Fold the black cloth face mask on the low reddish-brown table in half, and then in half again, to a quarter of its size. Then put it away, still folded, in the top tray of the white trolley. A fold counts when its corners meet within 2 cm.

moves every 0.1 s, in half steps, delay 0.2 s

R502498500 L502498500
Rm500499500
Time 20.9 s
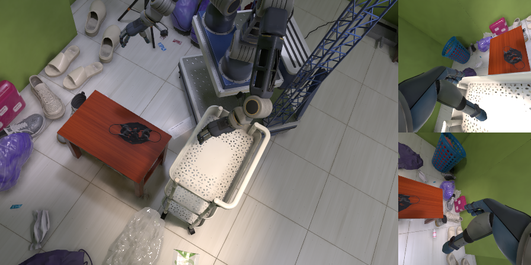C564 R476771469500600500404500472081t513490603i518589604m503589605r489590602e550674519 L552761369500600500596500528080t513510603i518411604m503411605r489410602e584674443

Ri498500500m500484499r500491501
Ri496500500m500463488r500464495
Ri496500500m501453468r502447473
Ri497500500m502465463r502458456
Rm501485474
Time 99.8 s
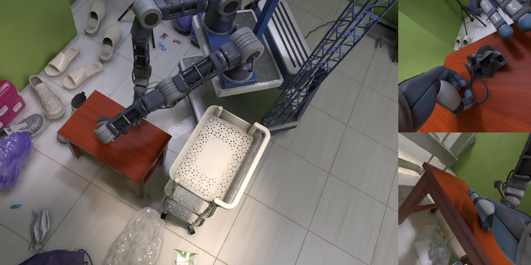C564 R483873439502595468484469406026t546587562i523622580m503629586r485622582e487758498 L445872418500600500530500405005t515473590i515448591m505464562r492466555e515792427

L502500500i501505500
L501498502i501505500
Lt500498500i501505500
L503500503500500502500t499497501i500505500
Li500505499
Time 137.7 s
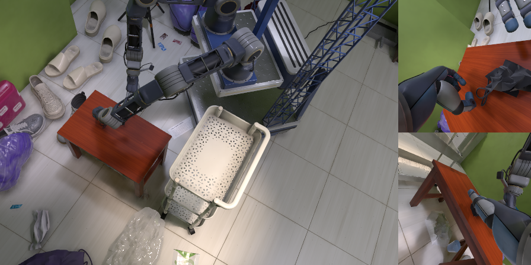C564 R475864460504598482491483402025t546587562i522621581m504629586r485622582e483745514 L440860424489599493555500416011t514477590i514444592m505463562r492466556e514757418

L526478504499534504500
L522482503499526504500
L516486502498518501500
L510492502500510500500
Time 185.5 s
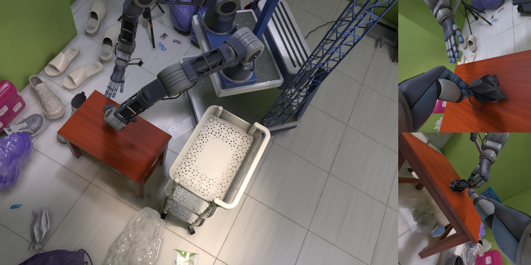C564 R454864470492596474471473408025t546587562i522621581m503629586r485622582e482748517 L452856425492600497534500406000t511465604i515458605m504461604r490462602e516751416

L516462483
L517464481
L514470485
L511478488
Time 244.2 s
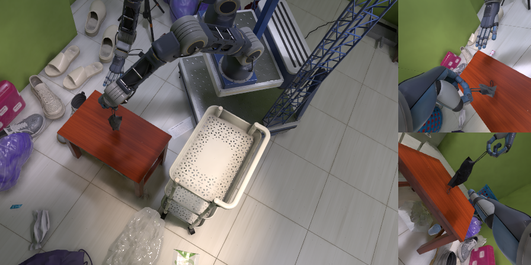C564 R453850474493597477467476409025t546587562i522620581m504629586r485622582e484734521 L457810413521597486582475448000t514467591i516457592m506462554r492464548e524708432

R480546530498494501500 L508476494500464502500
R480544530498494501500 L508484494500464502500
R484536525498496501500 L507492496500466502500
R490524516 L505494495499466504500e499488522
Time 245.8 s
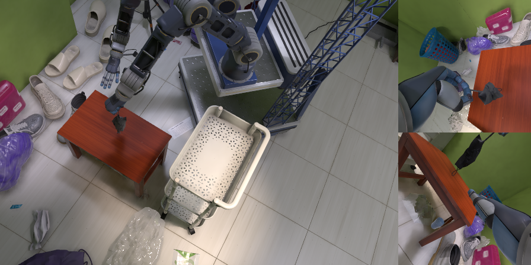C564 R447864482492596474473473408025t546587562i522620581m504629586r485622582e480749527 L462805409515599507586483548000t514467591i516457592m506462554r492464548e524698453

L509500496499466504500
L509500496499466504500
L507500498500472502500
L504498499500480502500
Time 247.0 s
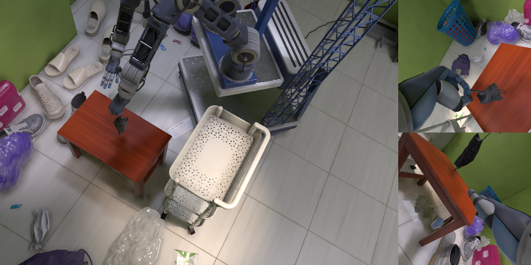C564 R447864482492596474473473408025t546587562i522620581m504629586r485622582e480749527 L464805408509599510564486576000t514467591i516457592m506462554r492464548e518702468

hold
hold
L496506507500490500500
L491514512500480500500
L488524518502474500500
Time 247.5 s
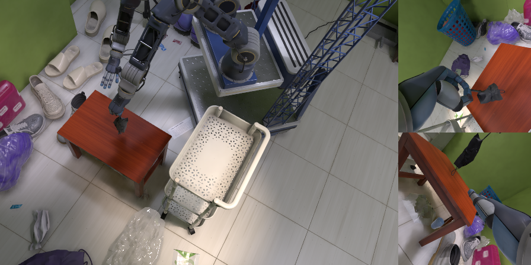C564 R447864482492596474473473408025t546587562i522620581m504629586r485622582e480749527 L464805408509599510563486576000t514467591i516457592m506462554r492464548e517703470

L485528521501470502500
L485532521500478502500
L485532519498488500500
L488534518500494500500
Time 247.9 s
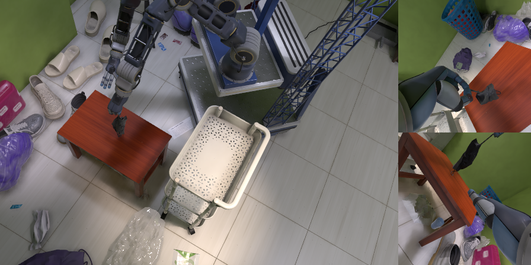C564 R447864482492596474473473408025t546587562i522620581m504629586r485622582e480749527 L460811413506599513547486587000t515466591i516458591m506462554r492464548e511714480

L485534521e485536519
L484532523500504500500e487530511
L481532528500512500500e491518502
L481530528500516500500
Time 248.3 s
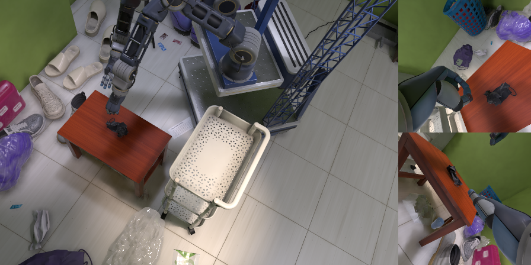C564 R447864482492596474473473408025t546587562i522620581m504629586r485622582e480749527 L457819417506599513544486589000t514466591i516458591m506462554r492464548e508721484

L481530528500516500500
L481530528500516502500
L480530530500516502500
L480530530500516500500
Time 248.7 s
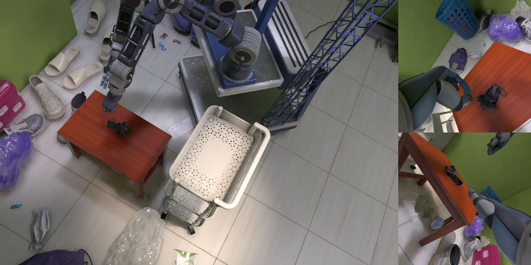C564 R447864482492596474473473408025t546587562i522620581m504629586r485622582e480749527 L452826423508599512554486583000t514466591i516458591m506462554r492464548e506724483

L481530528500516500500
L481530528500516500500
L481528528500516500500
L484524523500514502500
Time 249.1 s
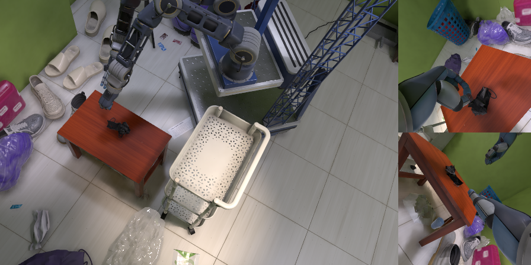C564 R447864482492596474473473408025t546587562i522620581m504629586r485622582e480749527 L448833429509599511564486576000t514466591i516458591m506462554r492464548e505727481

L490516516501510502500
L496506509
L500500502500500500500
hold
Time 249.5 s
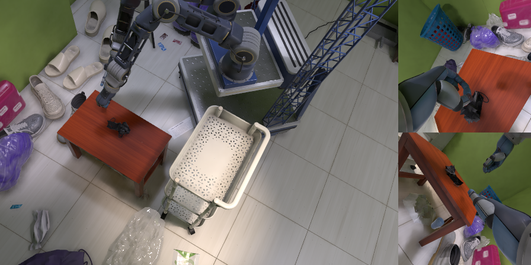C564 R447864482492596474473473408025t546587562i522620581m504629586r485622582e480749527 L445838434509599510570486570000t514466591i516458591m506462554r492464548e504728479

hold
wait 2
L500496500
hold
hold
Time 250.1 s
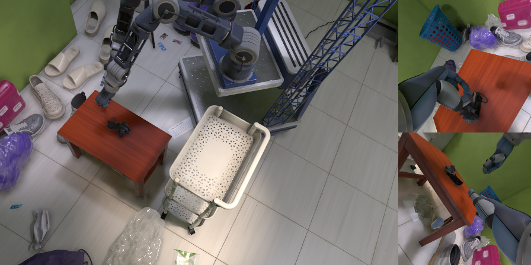C564 R447864482492596474473473408025t546587562i522620581m504629586r485622582e480749527 L445838434510599510570486570000t514466591i516458591m506462554r492464548e504729480

hold
L502500499500510498500t501496498i501502498m500500501
L504502499500520498500t500501499i499497499m500500502r500501503
L504506499500528498500t500507500i498491500m500501506r500501505
L504508499501534496500t500509501i498489500m500501507
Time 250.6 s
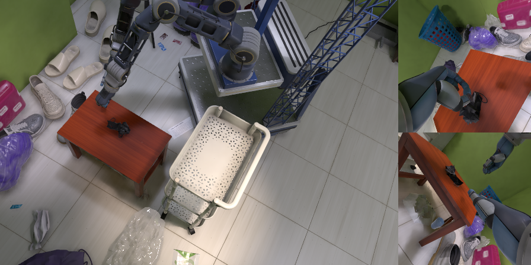C564 R447864482492596474473473408025t546587562i522620581m504629586r485622582e480749527 L445839434511599510574485566000t514466591i516457591m506462555r492464548e504727475

L507506498501538496500t500507501i499492501m500501504r500501504
L506506499500538498500t500504500m500500503r500501503
L504506499502536499500
L504506499503536497500
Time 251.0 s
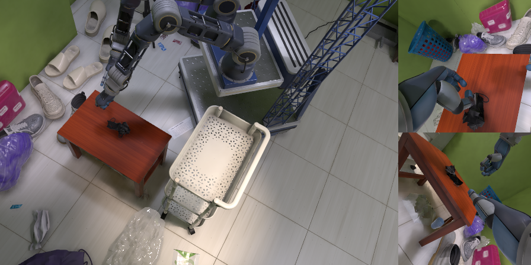C564 R447864482492596474473473408025t546587562i522620581m504629586r485622582e480749527 L446841433516599506588483545006t514474591i515447592m506464561r492466554e506724458

L505506497501538496500
L505508497501538496500
L504508499501536496500
L506508499501536496500
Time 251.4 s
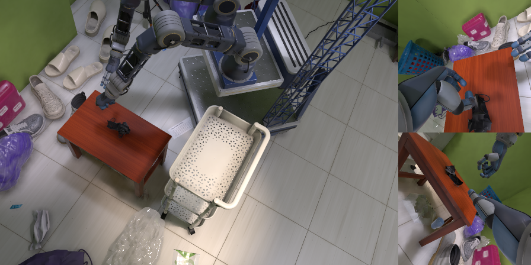C564 R447864482492596474473473408025t546587562i522620581m504629586r485622582e480749527 L447842433519598502596481518007t514475591i515446592m506464562r492466555e508725445

L506508499503538497500
L504508499503538497500
L504508499500536498500
L504508499500536498500
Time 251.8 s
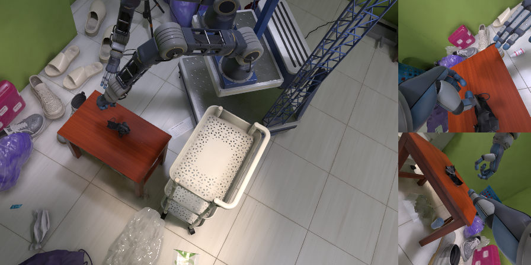C564 R447864482492596474473473408025t546587562i522620581m504629586r485622582e480749527 L448845432522597497597478490007t514475591i515446592m506464562r492466555e510729435

L504512499502536500500
L506516499505536503500
L506520499507536506500
L504522499507536506500
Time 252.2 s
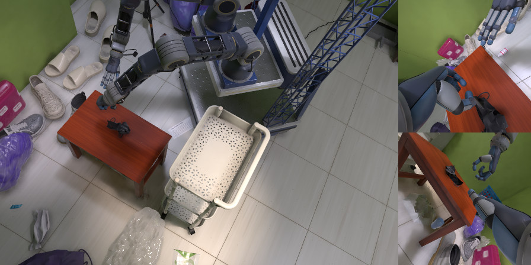C564 R447864482492596474473473408025t546587562i522620581m504629586r485622582e480749527 L449848432521597492590477464007t514475591i515446592m506464562r492466555e513734427

L504524499508534508500
L504526499508534508500
L504526499508536508500e509554471
L504526501508536508500e507552479
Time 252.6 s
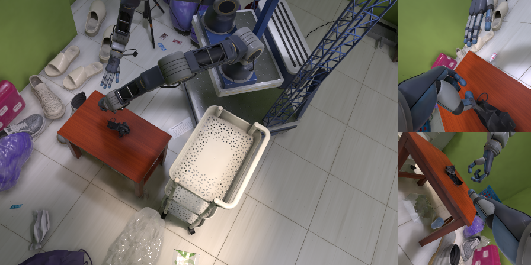C564 R447864482492596474473473408025t546587562i522620581m504629586r485622582e480749527 L449853432514599492578484439007t514475591i515446592m506464562r492466555e517745416

L504524501508534508500e507556479
L504524499506534508500e511556480
L504526499506536508500e505558489
L504526499508534508500
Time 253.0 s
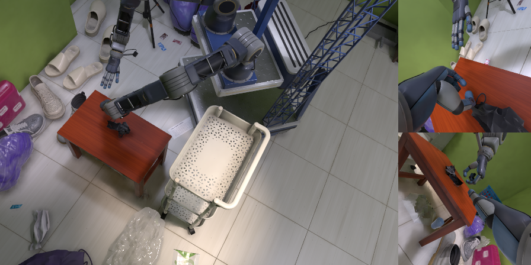C564 R447864482492596474473473408025t546587562i522620581m504629586r485622582e480749527 L450859432506600495559492420007t514475591i515446592m506464562r492466555e519756412

L502520500507528506500
L502512500505520505500
L502506500501510502500
hold
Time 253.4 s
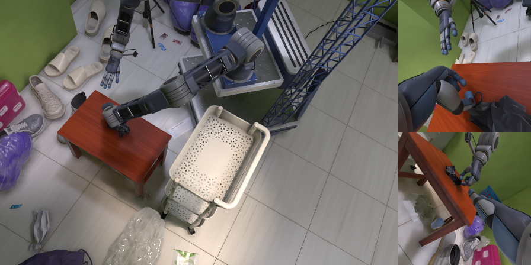C564 R447864482492596474473473408025t546587562i522620581m504629586r485622582e480749527 L450864432501600500539499408007t514475591i515446592m506464562r492466555e519766411

hold
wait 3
L500498502
hold
L501498502
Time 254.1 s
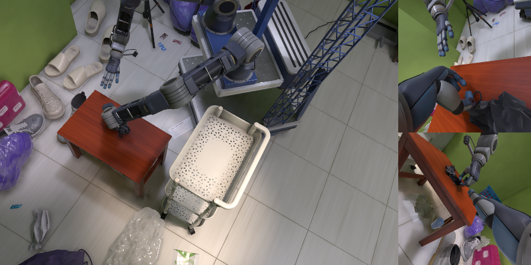C564 R447864482492596474473473408025t546587562i522620581m504629586r485622582e480749527 L450865432500600500537500407007t514475591i515446592m506464562r492466555e519766412

hold
hold
L501512502
L501524504
